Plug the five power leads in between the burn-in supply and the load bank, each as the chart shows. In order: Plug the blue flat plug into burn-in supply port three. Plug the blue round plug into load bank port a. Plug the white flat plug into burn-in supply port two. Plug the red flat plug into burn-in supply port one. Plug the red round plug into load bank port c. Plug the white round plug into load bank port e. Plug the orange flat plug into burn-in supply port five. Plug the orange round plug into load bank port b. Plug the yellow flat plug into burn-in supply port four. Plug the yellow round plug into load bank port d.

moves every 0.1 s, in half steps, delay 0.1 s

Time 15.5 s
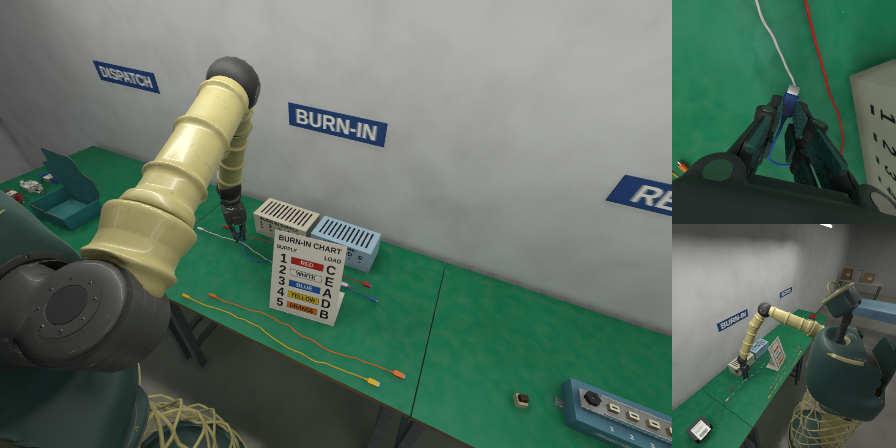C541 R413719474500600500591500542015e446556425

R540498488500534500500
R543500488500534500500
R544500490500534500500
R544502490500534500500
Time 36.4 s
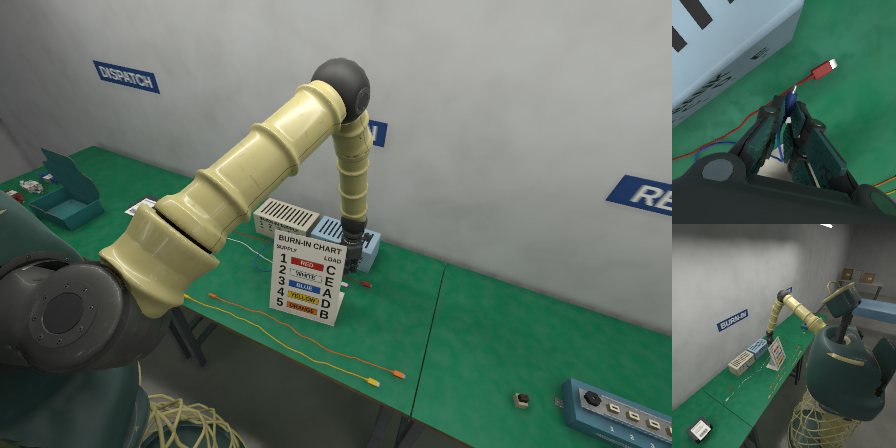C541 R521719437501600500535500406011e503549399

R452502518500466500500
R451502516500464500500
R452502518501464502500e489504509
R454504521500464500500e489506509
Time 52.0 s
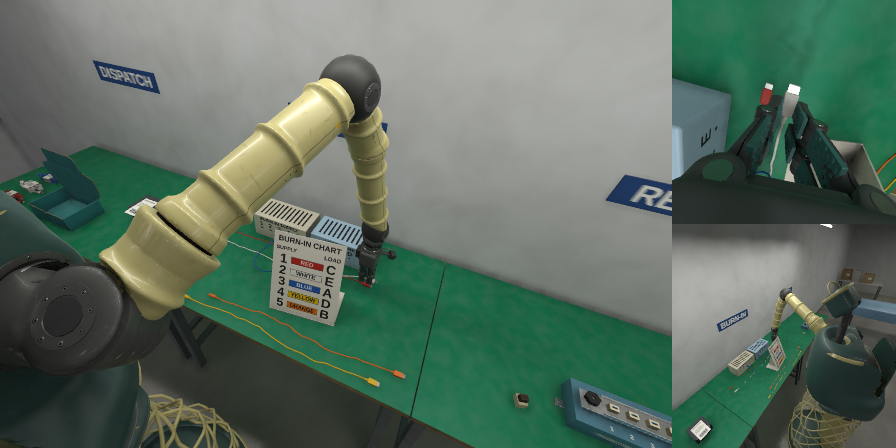C541 R543715422500600499460499408015e511546390

R574480460
R572474460e544490447
R569466464e538484446
R569460466e530482451
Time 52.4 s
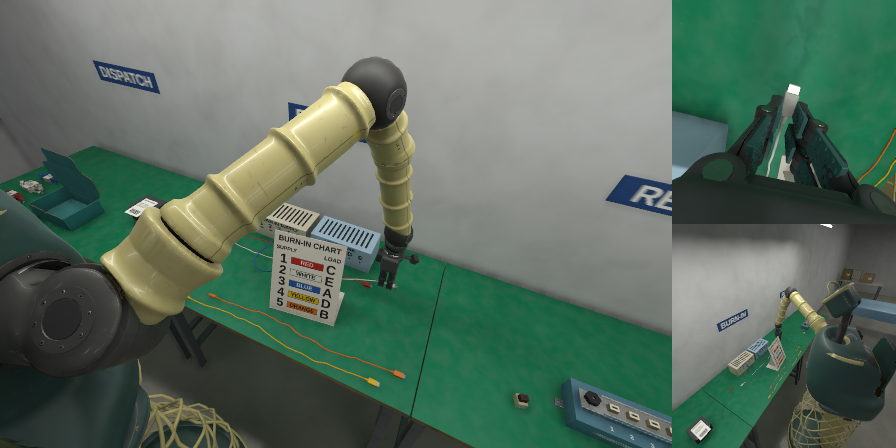C541 R559710414500600499460499408015e521544379

R567458467e523482456
R566458469e520482458
R566458469e520484461
R565456471
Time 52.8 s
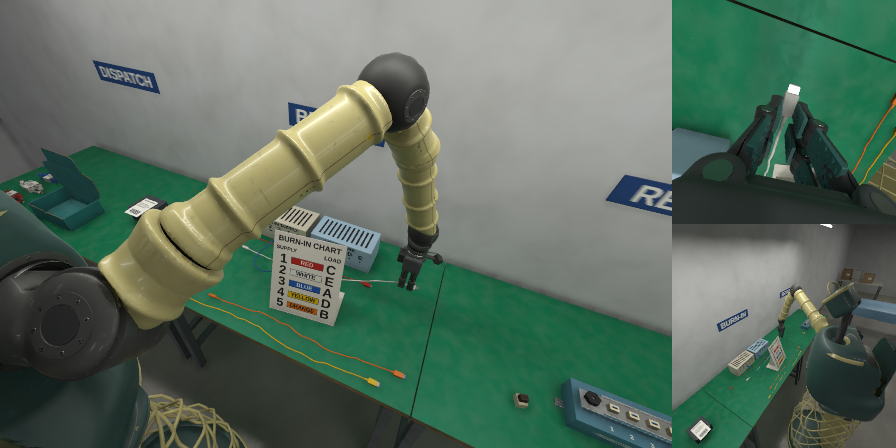C541 R574701407500600499460499408015e526540369

R562452474
R562448474
R562446474
R561444472
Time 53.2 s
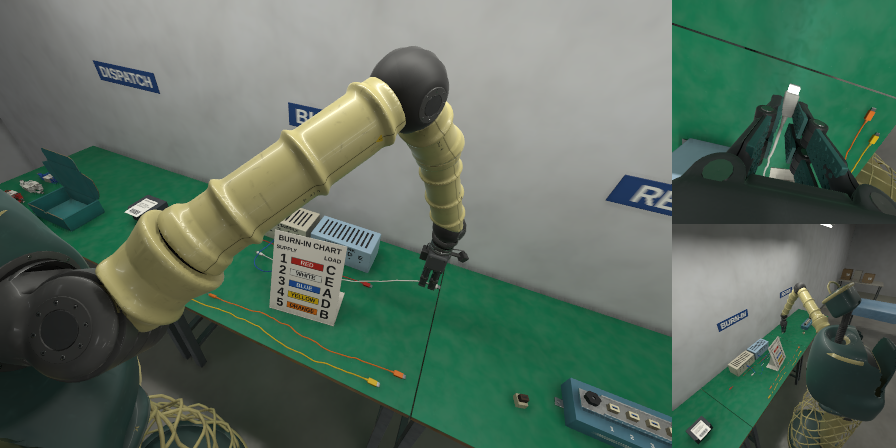C541 R588690401500600499460499408015e529536360

R559442473
R556440475
R552438477
R547434476
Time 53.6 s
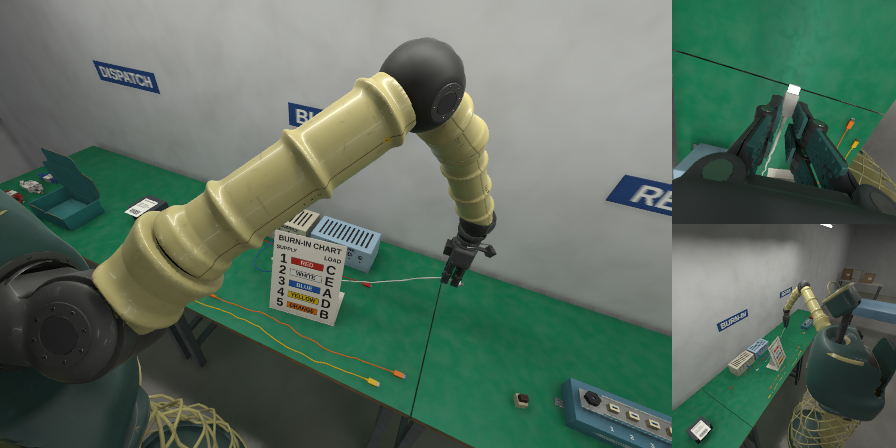C541 R601678396500600500460500408015e530532353

R541430475e502476463
R534424480
R527420482
R521416488
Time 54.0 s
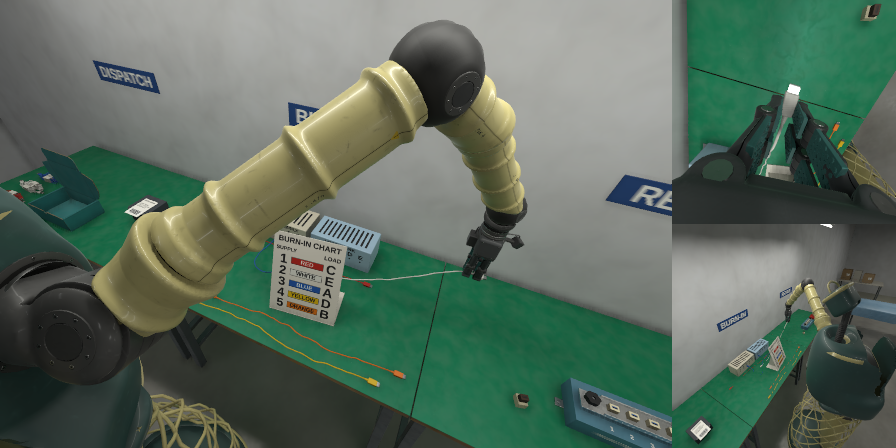C541 R610662391500600500460500408015e529525346

R519414492
R516414492
R515416490
R514414488
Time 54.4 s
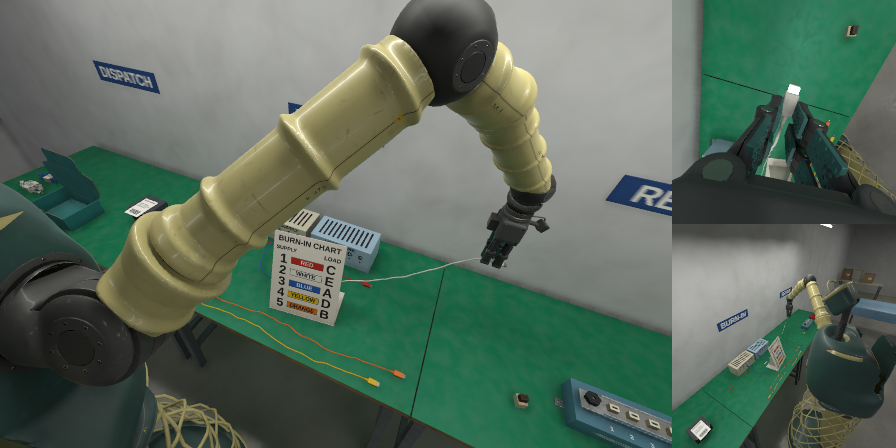C541 R616645389500600500460500408015e524516342

R513410487e514506474
R511408491
R507408493500500500500
R503410498
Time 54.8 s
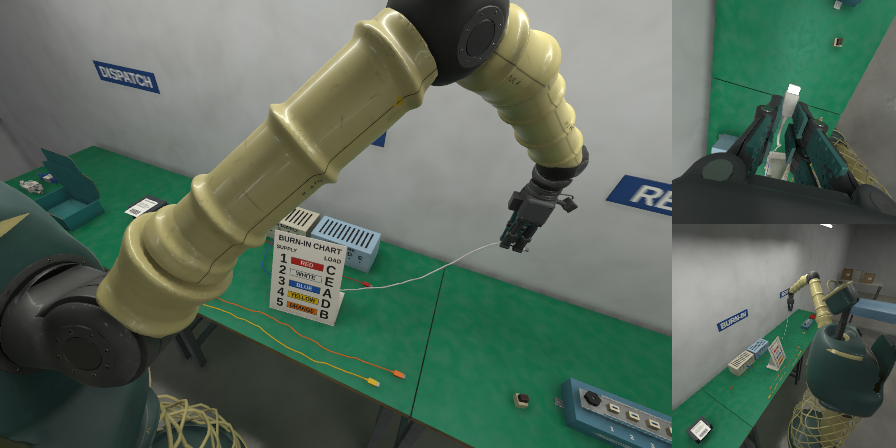C541 R620626386500600500460500408015e519508337

R501416504
R501428504
R502442503
R498460501
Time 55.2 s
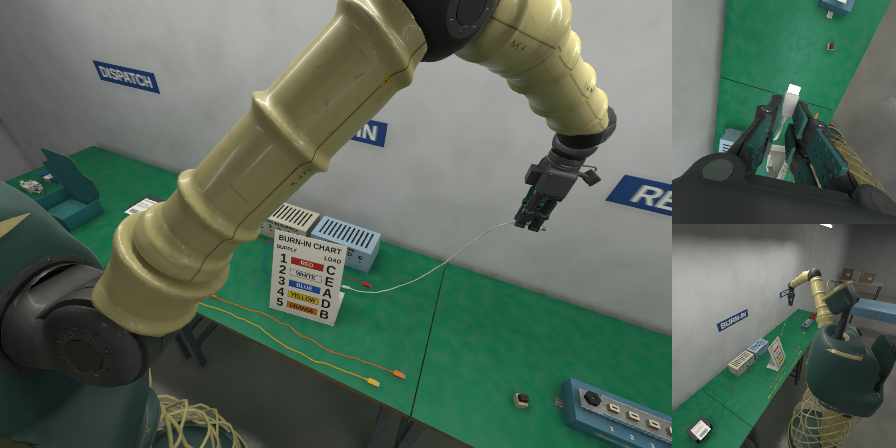C541 R621610386500600500460500408015e515504335

R498474501
R498488501e538542513
R501500502
hold
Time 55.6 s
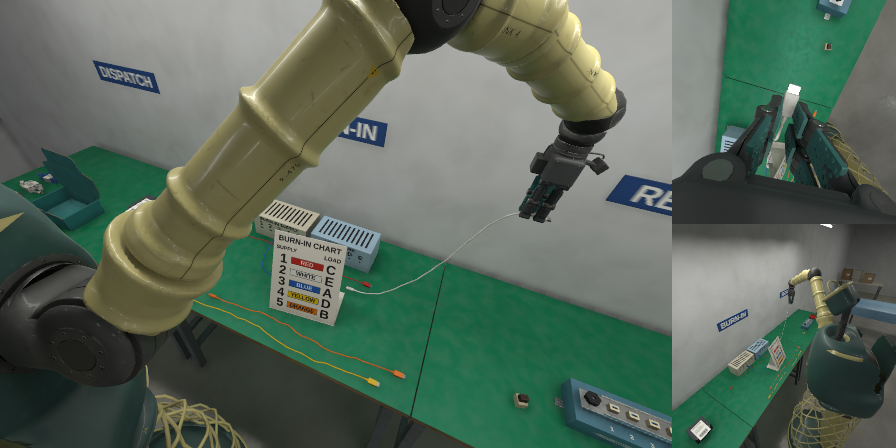C541 R621605386500600500460500408015e514504336

hold
R504504499
hold
R506508498
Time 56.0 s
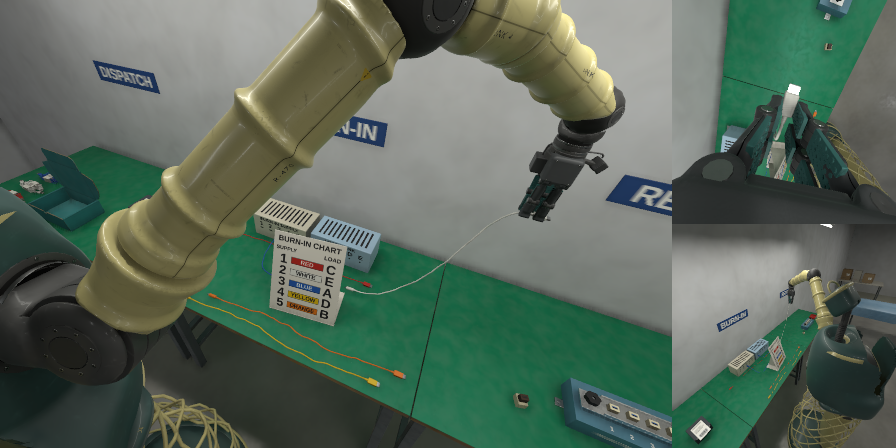C541 R621605386500600500460500408015e516506337

R508510497
R508508497
hold
hold
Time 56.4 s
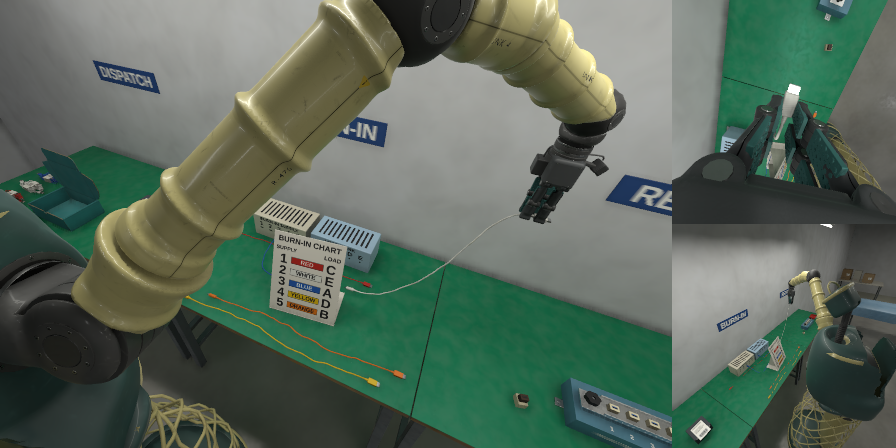C541 R622607386500600500460500408015e519508337

R500502500
hold
hold
hold
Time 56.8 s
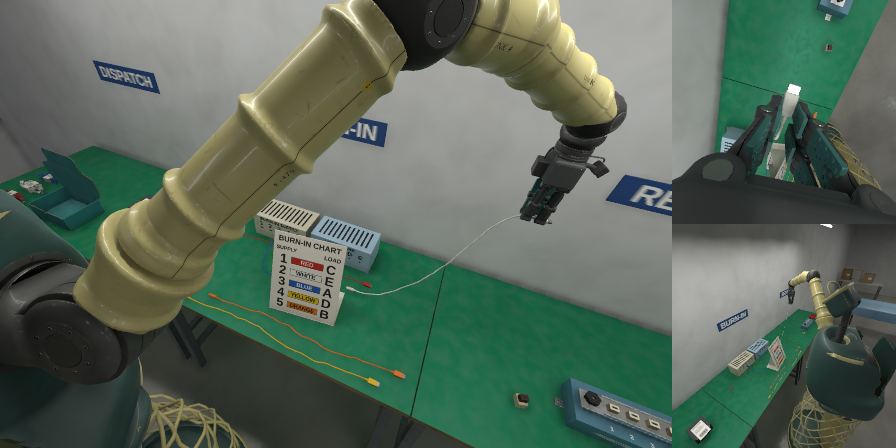C541 R622607386500600500460500408015e519509337

hold
R492480498
R486464497
R481446496
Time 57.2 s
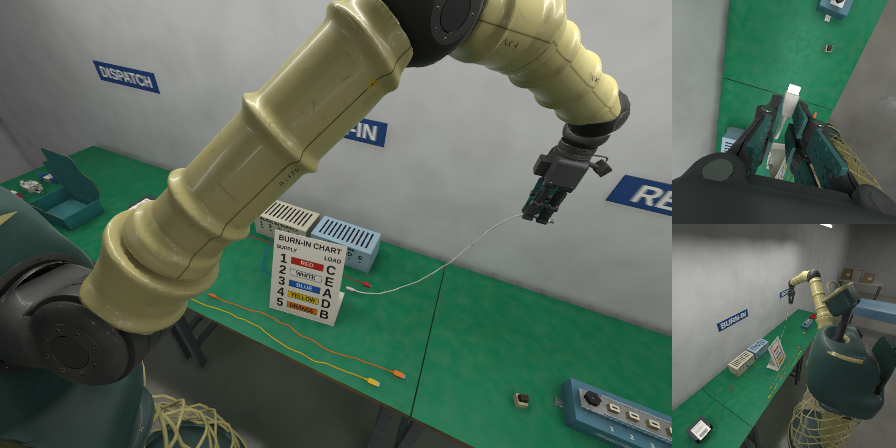C541 R623605386500600500460500408015e516506336

R477434494e485492517
R472424497e486494522
R466420503e496500512
R463420503e497506521
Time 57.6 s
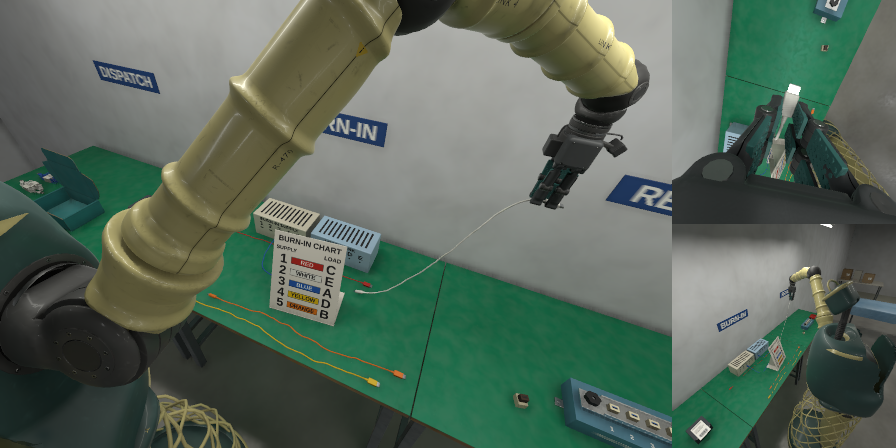C541 R620591385500600500460500408015e506497338

R461420502e502512525
R455426508e510514515
R453432512e512516518
R459442510e514520532
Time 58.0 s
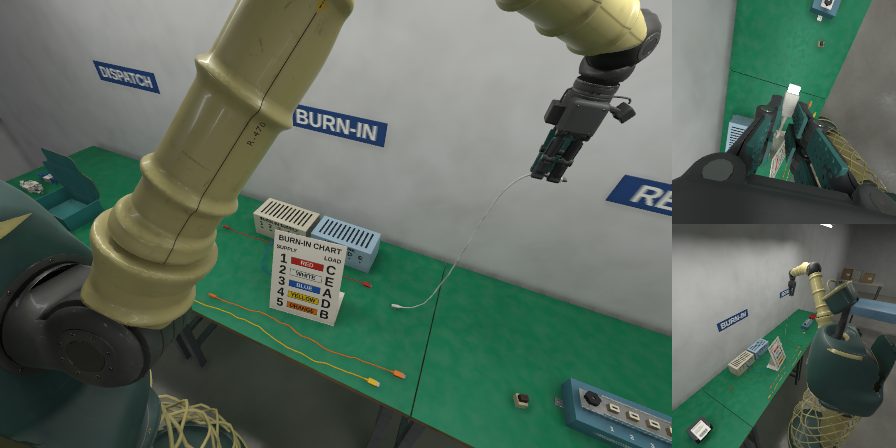C541 R612574386501600500460500408015e494490341

R468456509e522524526
R479472509
R492486506
R506500501
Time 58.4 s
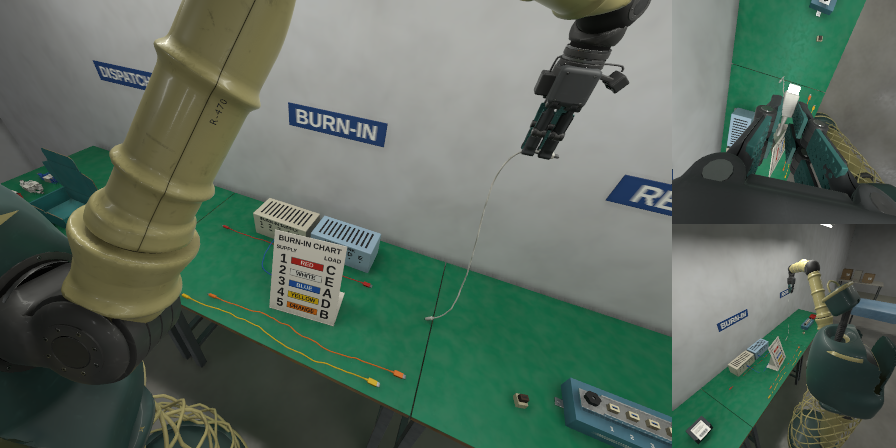C541 R603565388501600499460500408015e491489344

hold
hold
hold
hold
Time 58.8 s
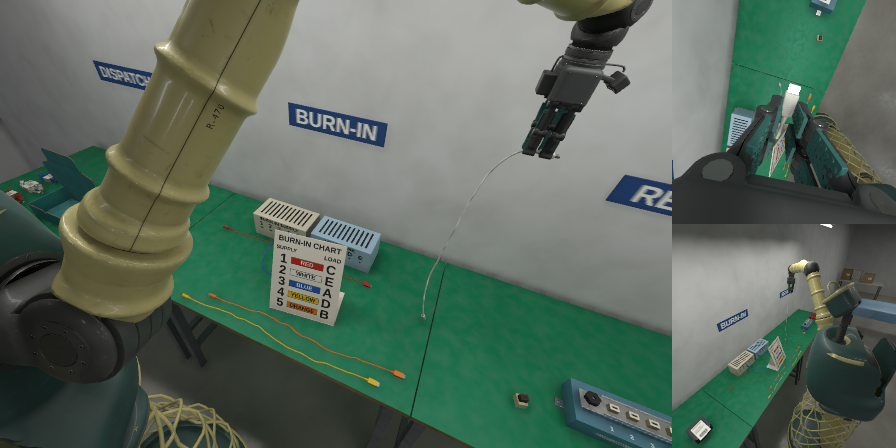C541 R608568387499600500460499408015e495492344

hold
hold
hold
hold
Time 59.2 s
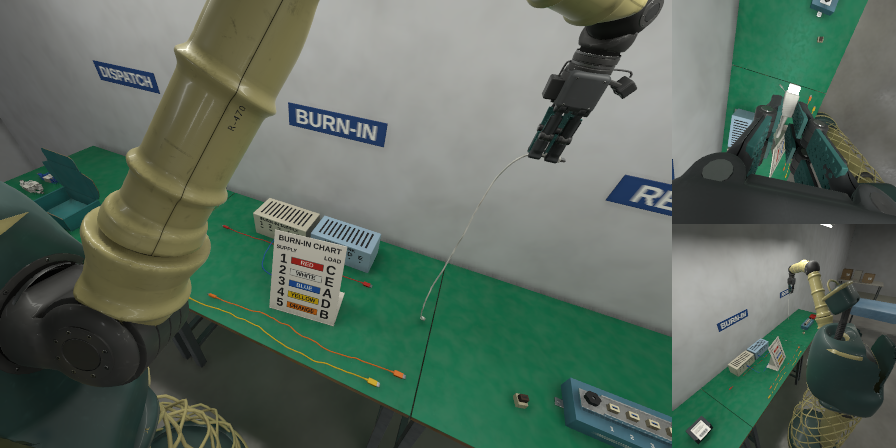C541 R609568387499600500460500408015e489488344

hold
hold
hold
hold
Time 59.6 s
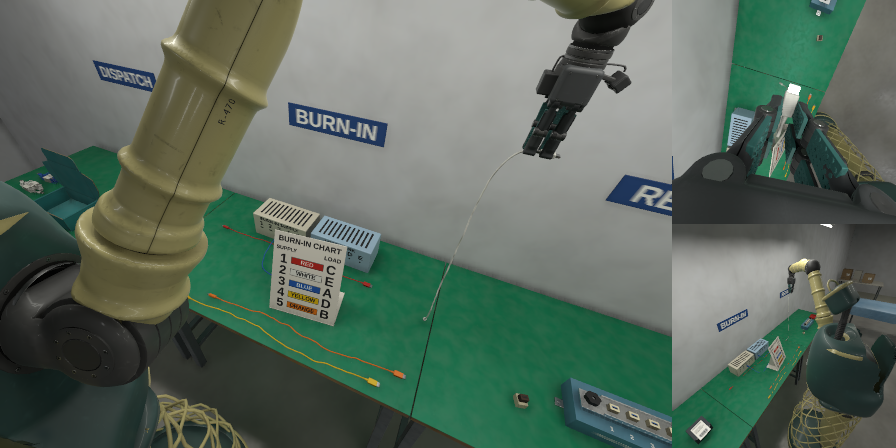C541 R605566387500600500460500408015e488487344

R507506500
hold
hold
hold
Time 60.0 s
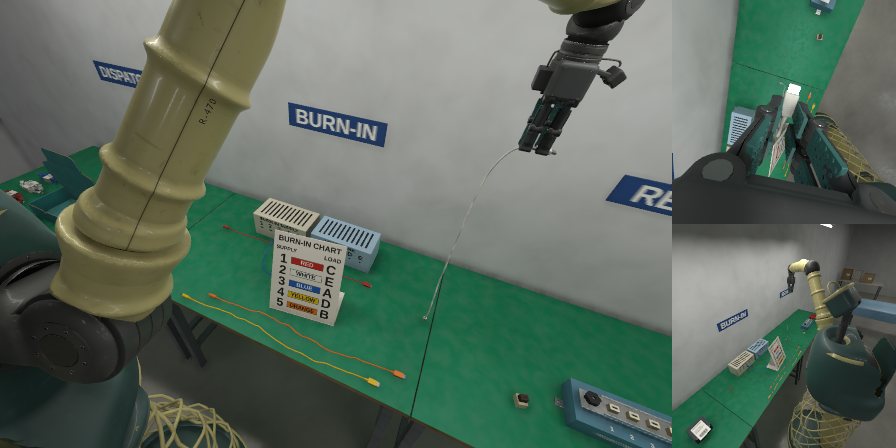C541 R603565388501600499460500408015e493490344

hold
hold
hold
hold
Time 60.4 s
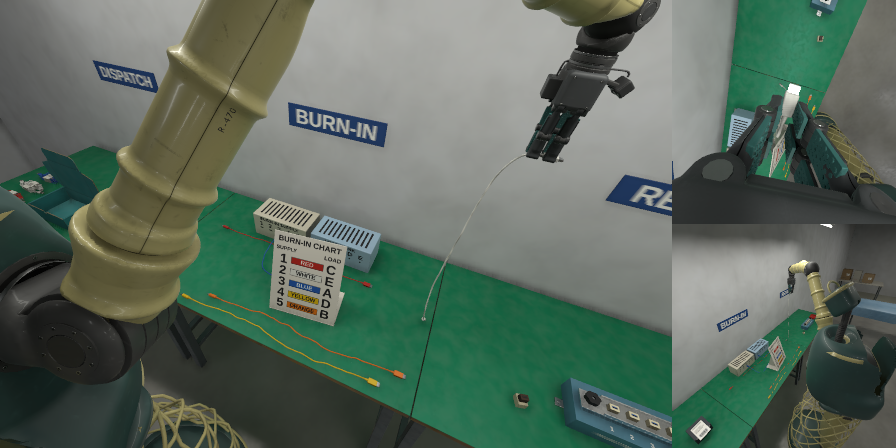C541 R609568387499600500460499408015e494491344

hold
hold
hold
hold
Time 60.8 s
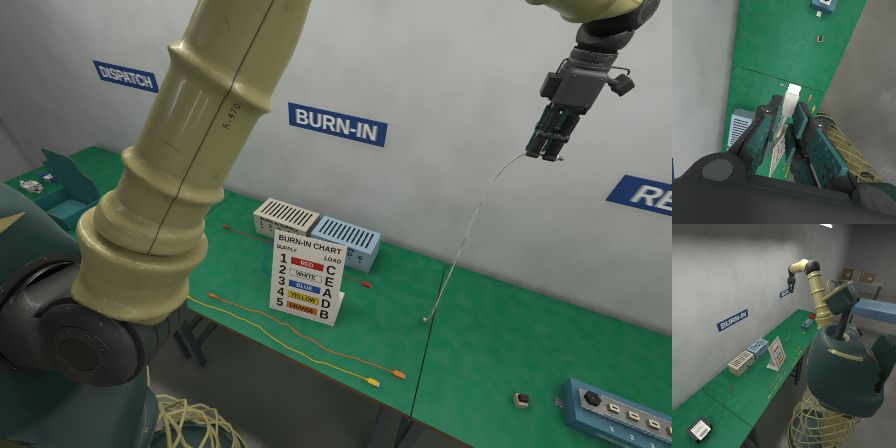C541 R607567387500600500460500408015e489488344

hold
hold
hold
hold
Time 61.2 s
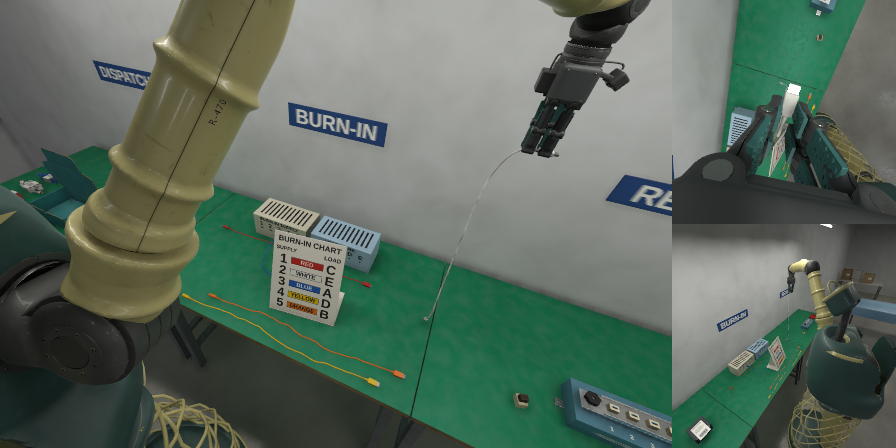C541 R604565387500600500460500408015e491489344

hold
hold
hold
hold
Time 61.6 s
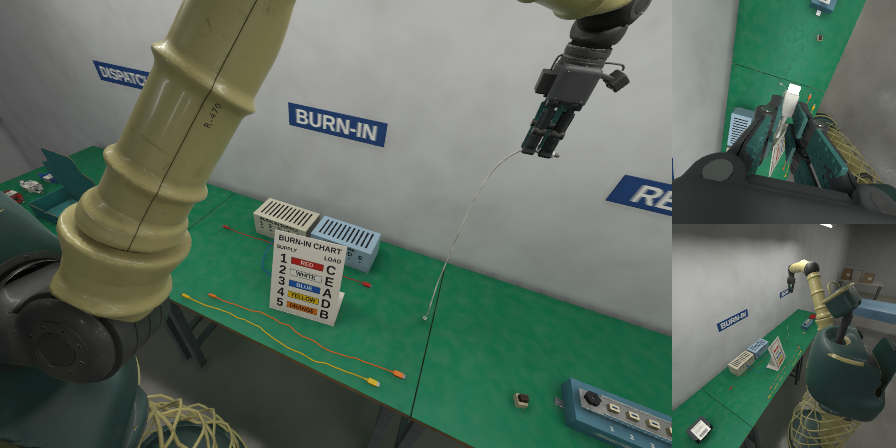C541 R607567387500600500460499408015e495492344

hold
hold
hold
hold
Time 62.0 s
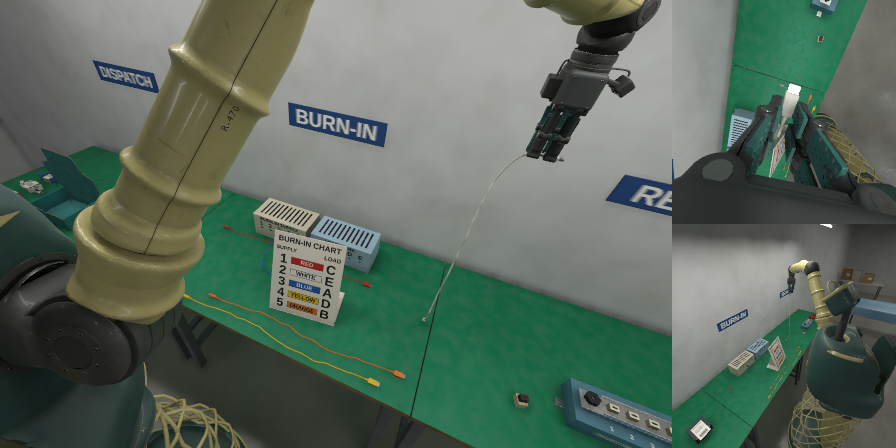C541 R608567387500600500460500408015e492489344

hold
hold
hold
hold
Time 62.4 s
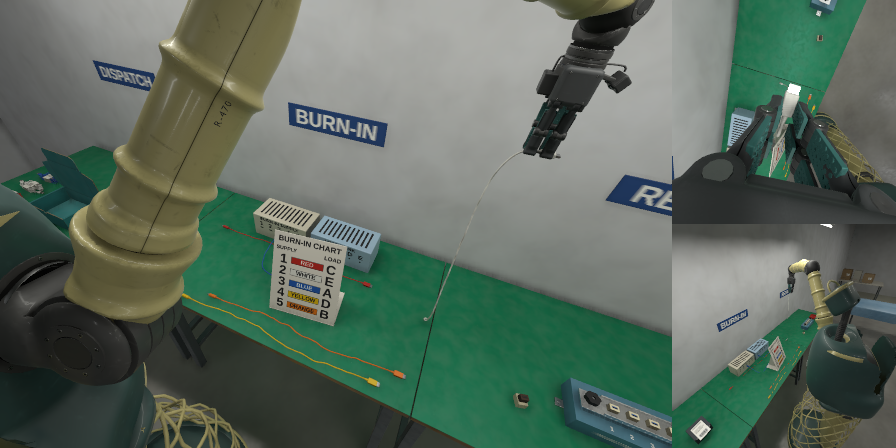C541 R605566387500600500460500408015e490489344

hold
hold
hold
hold
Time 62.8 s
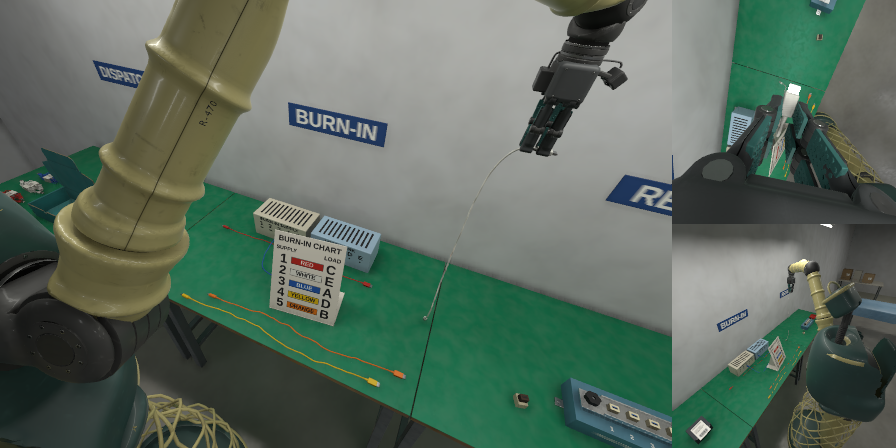C541 R605566388500600499460500408015e494491344

R493506507500496500500
R463498520502490499500
R432492531501486497500
R409492536499482498500e449482521
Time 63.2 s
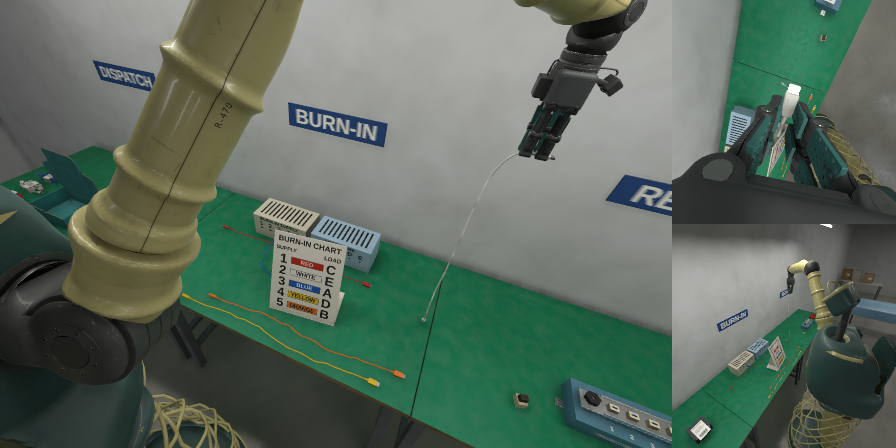C541 R603569391500600500466500406015e488487344

R393494545499478498500e447488535
R387498553500474500500e461494528
R388500555500472500500
R394504554500472500500
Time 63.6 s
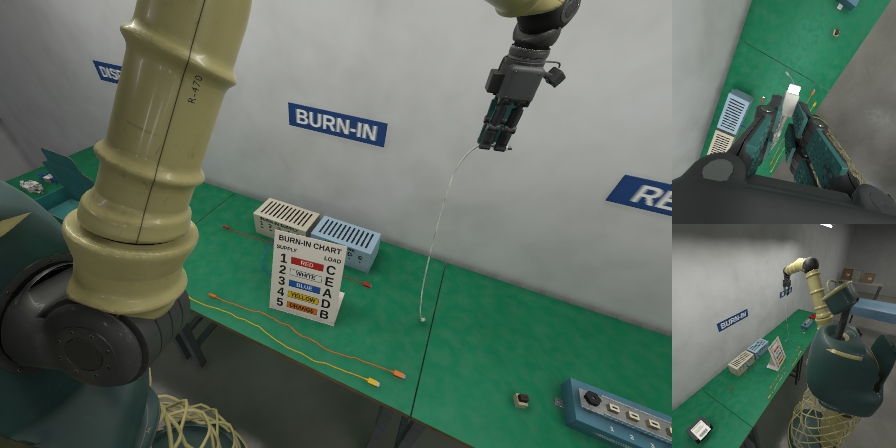C541 R581569401501600500484500401015e468481349

R404512551501474502500
R416522551501474502500
R427528546501472502500
R438534541499472503500
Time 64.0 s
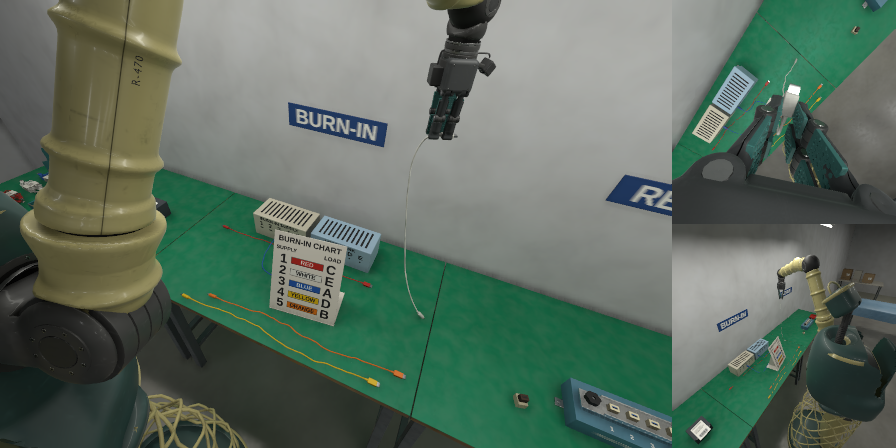C541 R557571413503600500505500400015e462479350

R439542538501472504500
R422540542502472503500
R402532548500472500500
R396532552499472498500
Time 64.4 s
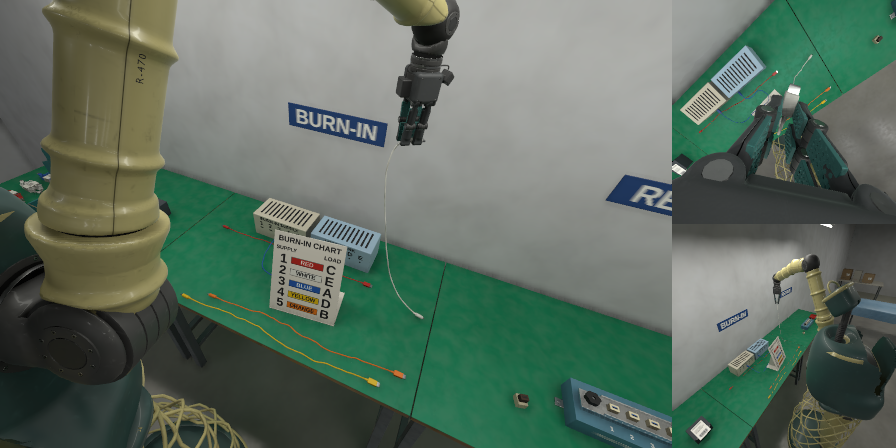C541 R544581422500600500525500403015e454477350

R398538553500472500500
R409548548501472502500
R425556543501472502500
R441562537501474502500
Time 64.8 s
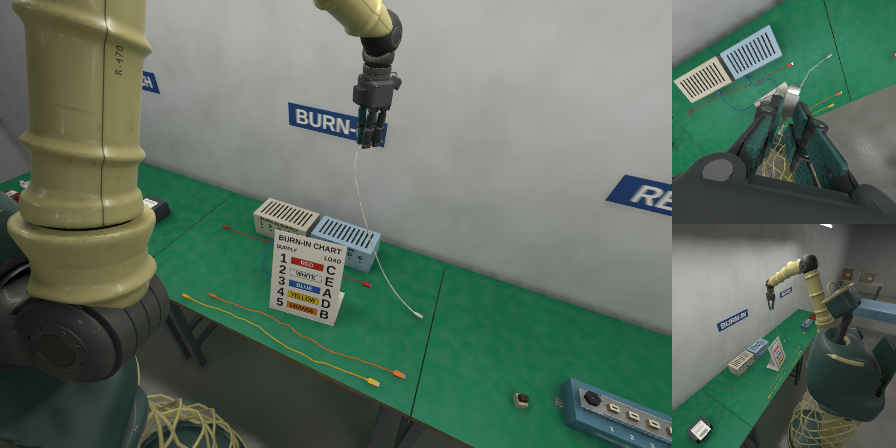C541 R522590433501600500546499411015e450478354

R439564535501476502500
R422560537501476502500
R411556540500476500500
R414558540502478499500
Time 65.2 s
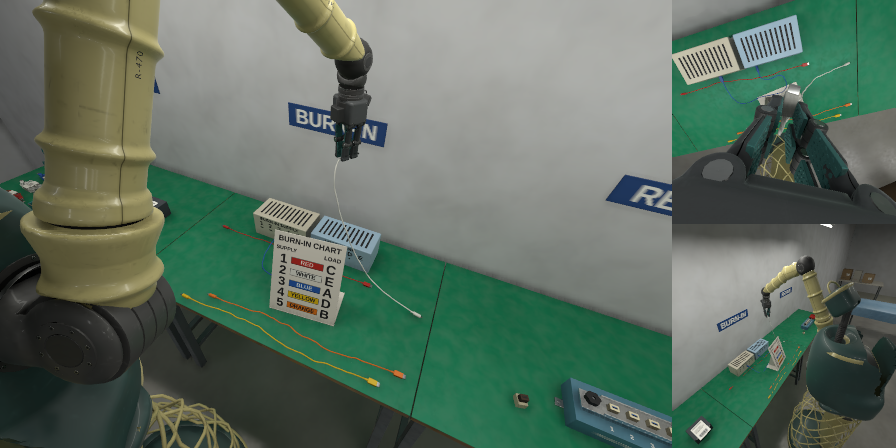C541 R507604441500600500561500421015e447480360

R426564540502480499500
R437570539501480502500
R438576536499480503500
R431576534501482502500
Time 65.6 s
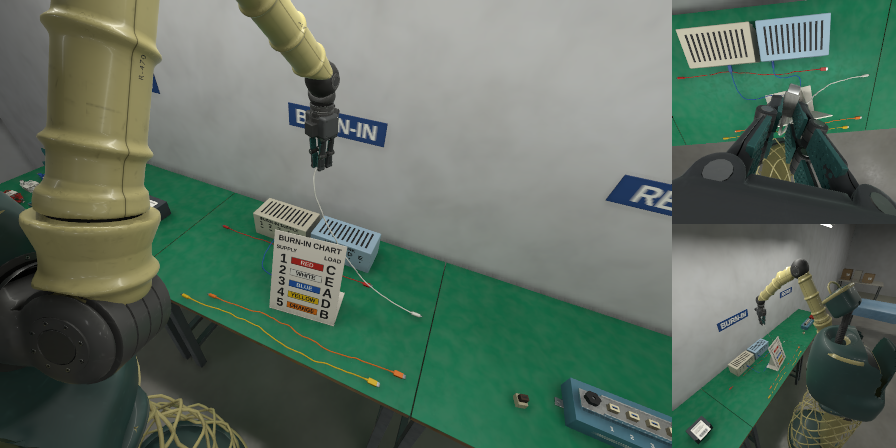C541 R494617449501600500571499430015e445483367

R424574531502482499500
R427572527502482499500
R431576526501484502500
R437580528501486502500
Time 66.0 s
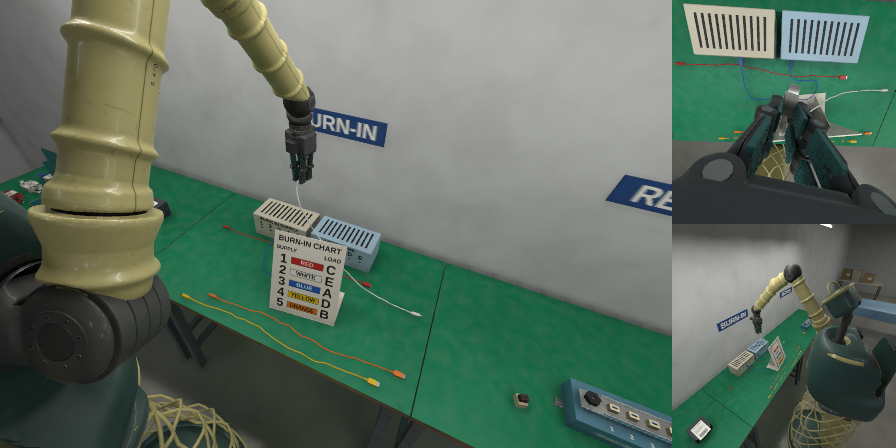C541 R476636456501600500581499441015e442492380

R438582526501488502500e497540550
R436580526500488500500e497542550
R439578524500488500500e492544553
R443578526503490501500
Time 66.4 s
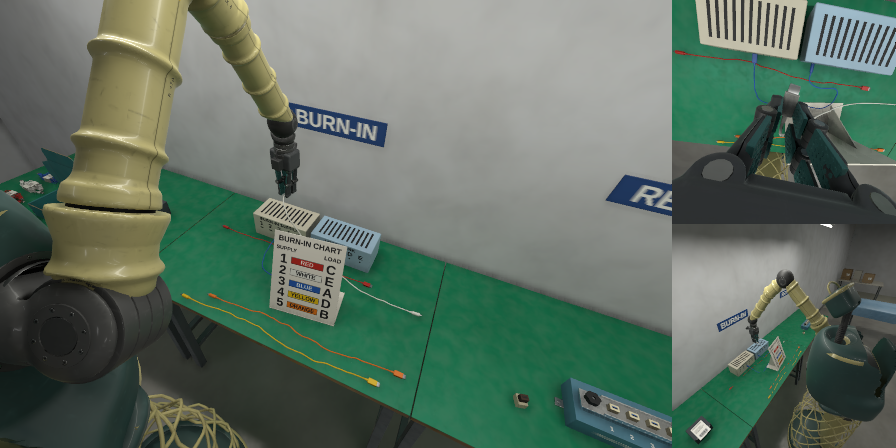C541 R463654462501600499586499449015e440501392

R444582528503490501500
R443586526500490500500
R442586524500490500500
R444586525503492501500
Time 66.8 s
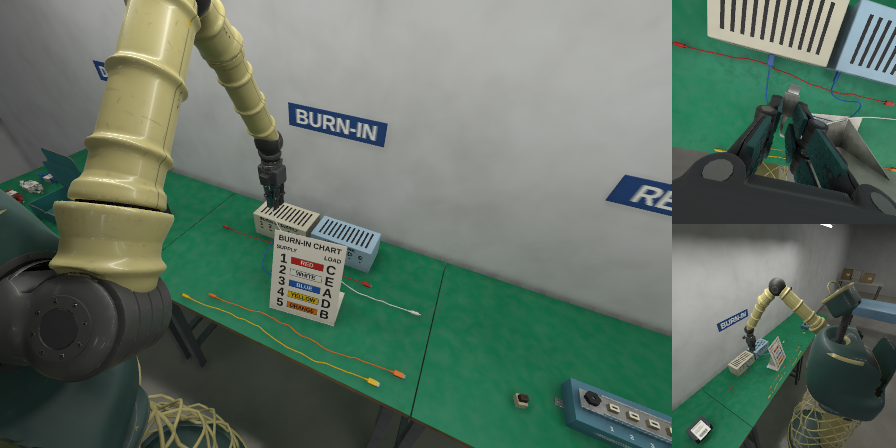C541 R450672468501600500590499456015e435514404

R447590521503494501500
R450596519501494502500
R453600517
R459600515
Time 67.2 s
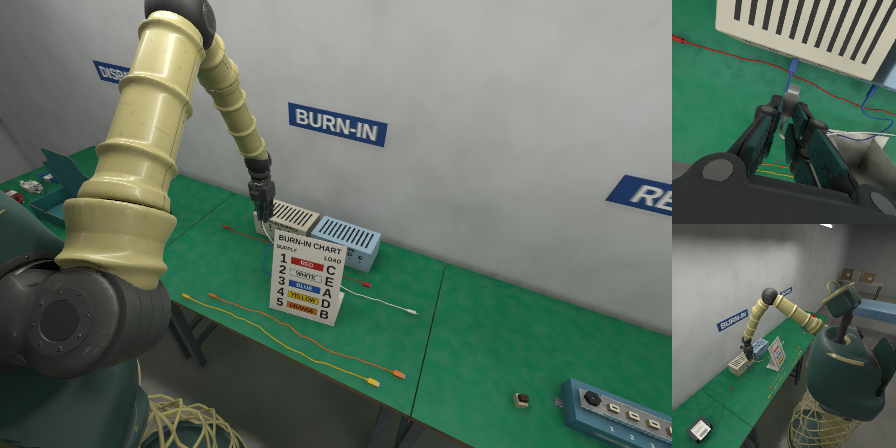C541 R439693472500600500592500460015e430530415

R466596518502500499500
R473592520
R478582522
R484566520
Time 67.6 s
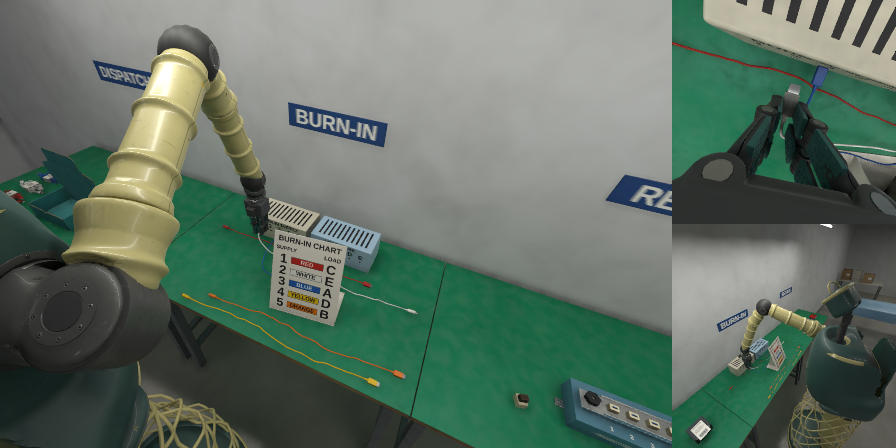C541 R433713476501600500592499460015e426548424

R493536512
R497510502
hold
R501498497
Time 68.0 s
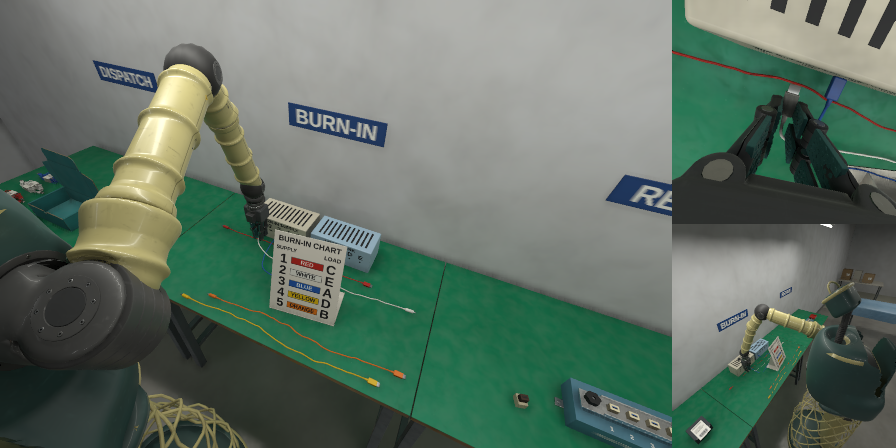C541 R432718478501600501592500460015e425552425

hold
hold
R498498501
R496494501
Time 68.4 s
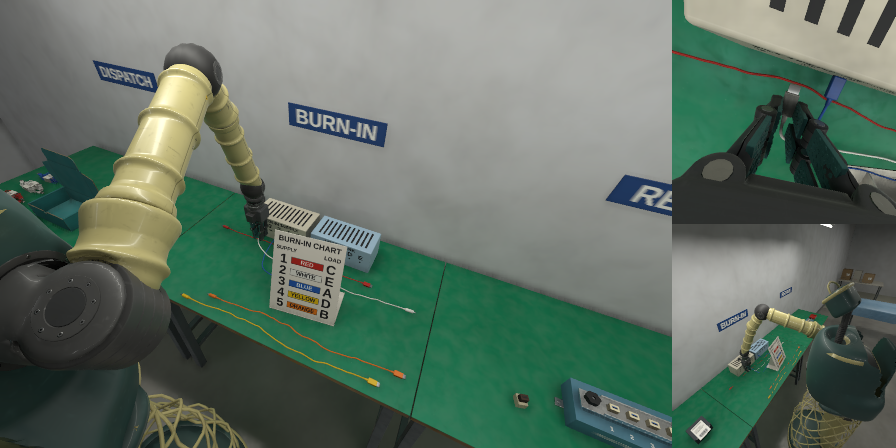C541 R432718478500600501592500460015e425552425

hold
hold
hold
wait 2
R497512502
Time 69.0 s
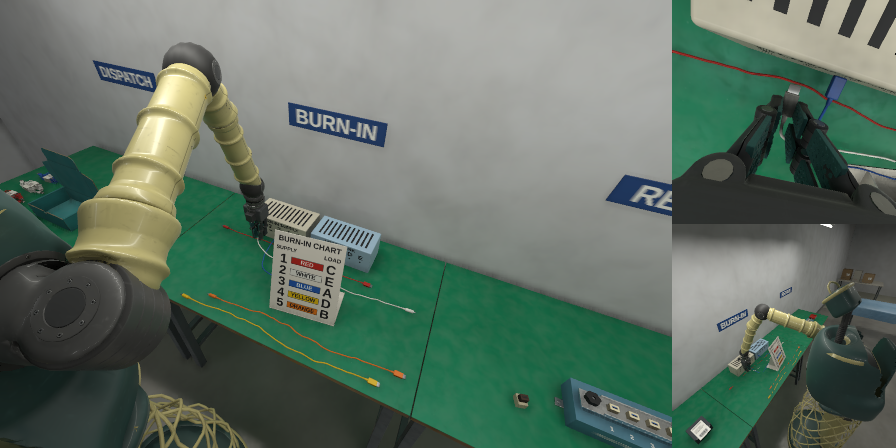C541 R432717478501600501592500460015e425552425

R494524506
R495522503
hold
hold
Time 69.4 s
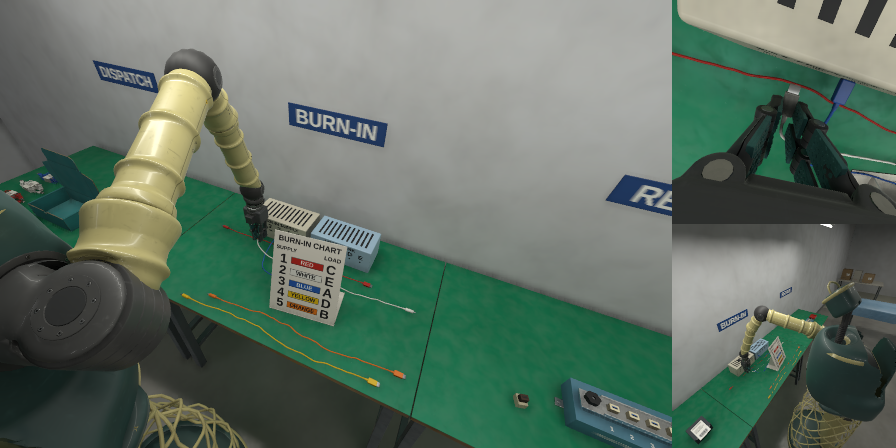C541 R431721479501600500592500460015e424555426

hold
hold
hold
hold
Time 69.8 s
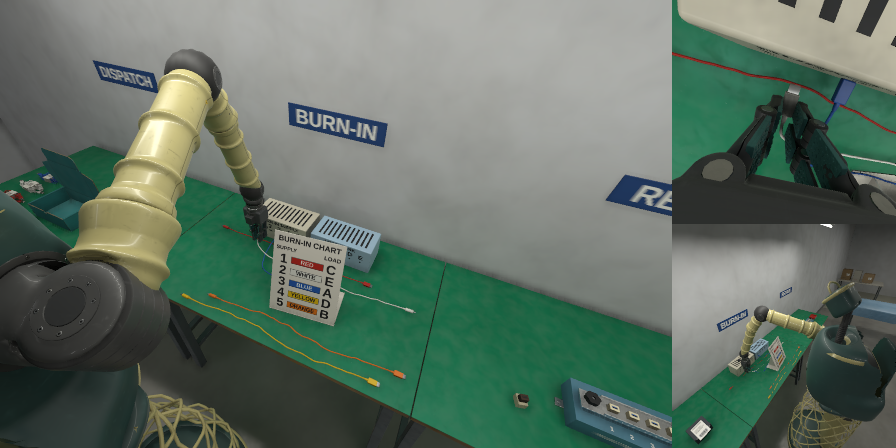C541 R431721479501600501592500460015e424555426

R500498500
hold
hold
hold
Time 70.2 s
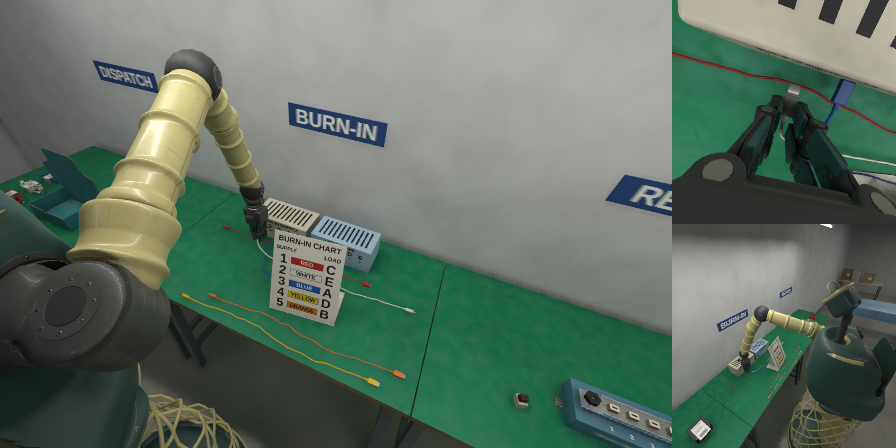C541 R431721479501600501592500460015e424555426

hold
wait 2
R512506504
R523512509
R522510512
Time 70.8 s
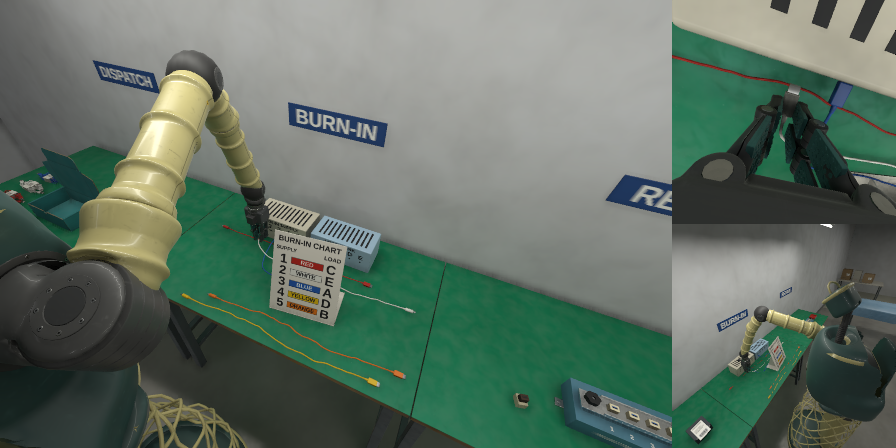C541 R433722480501600500592500460015e426557427

R515506512
hold
hold
hold
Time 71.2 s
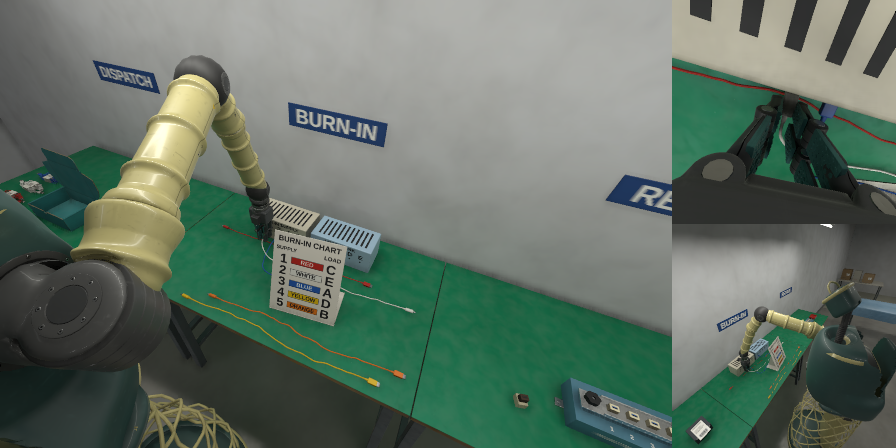C541 R435723481500600500592500460015e428558427

hold
hold
R501500502
R502500503
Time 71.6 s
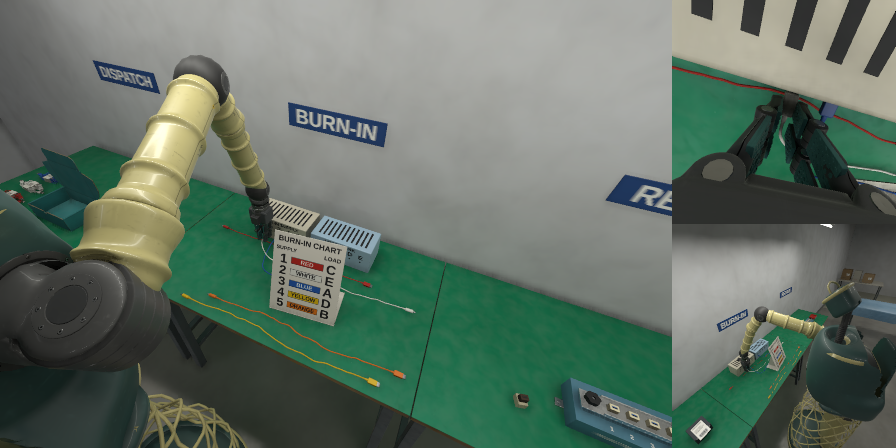C541 R435723481500600501592500460015e427558427

R503498505
R504498507
R504498507
R506500508
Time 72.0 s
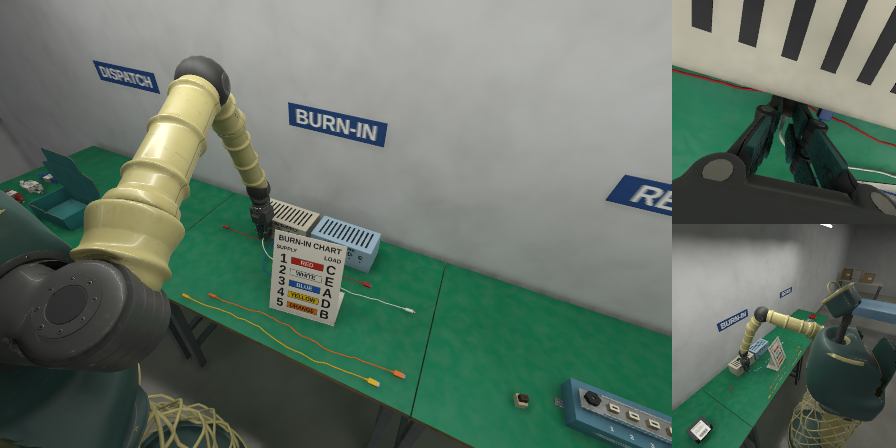C541 R436723482500600500592500460015e428558427

R505500511500500500500
R508502512
R508502512
R508502512
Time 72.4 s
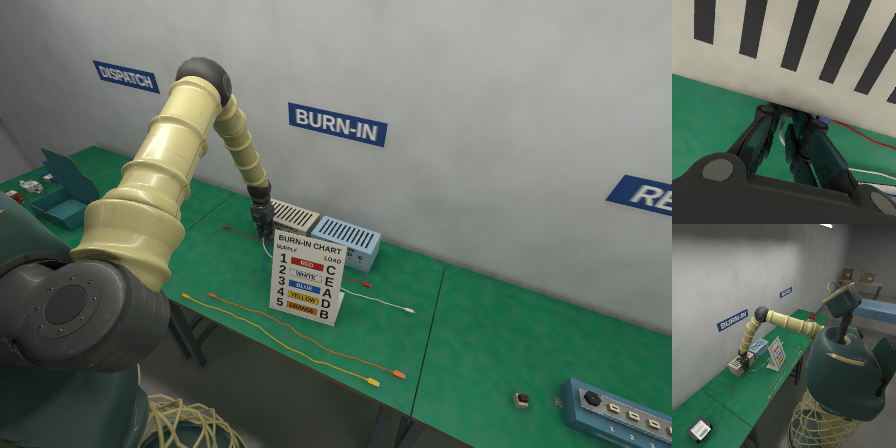C541 R436723483500600500592500460015e429559428

R509502513
R509502513
R508502512
R509502513
